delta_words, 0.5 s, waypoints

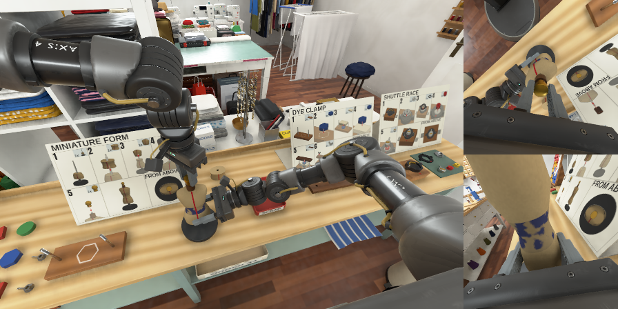R -120 569 314, -94 26 -23, -24 0 97, 58. L -115 389 315, 0 100 0, -81 0 58, 24. Base. Camera 655, 0 69 72, 100 0 0

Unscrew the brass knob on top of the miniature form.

R left 1 away 1 tipaway 0 close 10 L right 1 away 1 cw 13 open 11 B500500500
